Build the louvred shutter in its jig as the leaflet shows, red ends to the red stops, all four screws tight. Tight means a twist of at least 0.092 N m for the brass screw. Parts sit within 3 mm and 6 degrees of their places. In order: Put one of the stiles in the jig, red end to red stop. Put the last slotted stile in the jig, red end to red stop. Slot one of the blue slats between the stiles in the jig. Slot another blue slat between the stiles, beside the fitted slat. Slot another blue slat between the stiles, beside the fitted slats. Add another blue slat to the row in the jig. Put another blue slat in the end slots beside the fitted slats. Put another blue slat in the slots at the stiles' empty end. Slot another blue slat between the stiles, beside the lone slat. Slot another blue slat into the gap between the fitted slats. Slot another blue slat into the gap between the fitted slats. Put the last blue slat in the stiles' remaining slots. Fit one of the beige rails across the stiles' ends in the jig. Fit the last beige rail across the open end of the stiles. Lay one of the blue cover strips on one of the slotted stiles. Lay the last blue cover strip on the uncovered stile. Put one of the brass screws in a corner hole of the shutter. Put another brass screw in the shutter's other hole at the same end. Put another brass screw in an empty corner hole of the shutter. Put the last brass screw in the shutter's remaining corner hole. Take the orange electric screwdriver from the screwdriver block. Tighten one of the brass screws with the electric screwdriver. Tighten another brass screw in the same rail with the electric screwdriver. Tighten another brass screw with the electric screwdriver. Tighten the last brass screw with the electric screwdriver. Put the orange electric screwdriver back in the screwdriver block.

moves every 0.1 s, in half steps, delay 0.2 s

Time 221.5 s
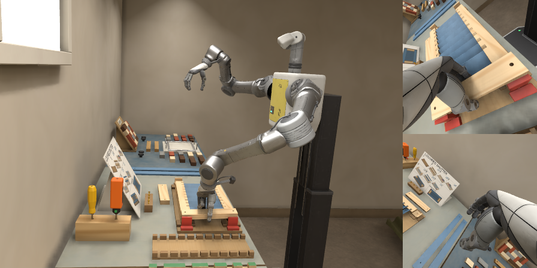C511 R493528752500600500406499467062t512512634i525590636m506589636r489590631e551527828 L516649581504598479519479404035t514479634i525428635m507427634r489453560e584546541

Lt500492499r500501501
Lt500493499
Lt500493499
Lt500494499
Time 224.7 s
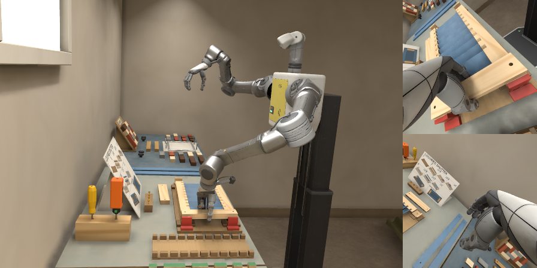C511 R493528752500600500406499467062t512512634i525590636m506589636r489590631e551527828 L516648581505598480519480404037t514478634i525426635m507425634r489455564e584546541

hold
Lt500495499
Lt500495499
Lt500495499
Lt500495499
Lt500495499
Lt500495499
Lt500495499
Lt500495499
Lt500495499
Lt500495499
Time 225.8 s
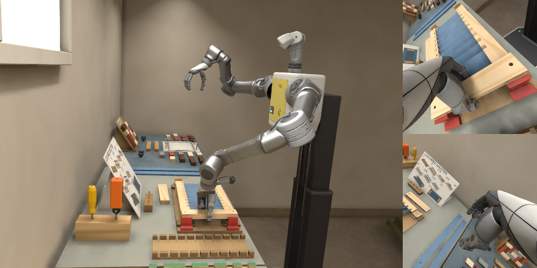C511 R493528752500600500406499467062t512512634i525590636m506589636r489590631e551527828 L516648581505598480519480404037t514478634i525426635m507425634r489455564e584546541

Lt500495499
Lt500495499
Lt500495500
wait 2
Lt500495499
Lt500495499
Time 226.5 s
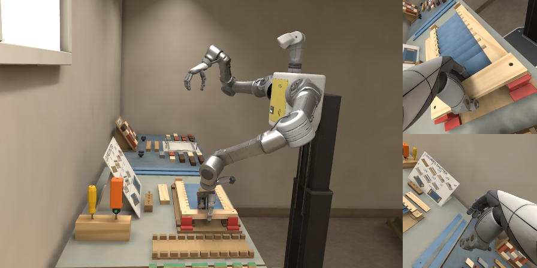C511 R493528752500600500406499467062t512512634i525590636m506589636r489590631e551527828 L516648581505598480519480404037t514478634i525426635m507425634r489455564e584546541

Lt500495499
Lt500495499
Lt500495499
Lt500495499
Lt500495499
Lt500495499
L502498503t500495499
L501500502t500495499
L501504502500500503500t500495499
L500508503t500495500
L501510504500500503500t500494499i500502499m500501500
L500508503t500494499
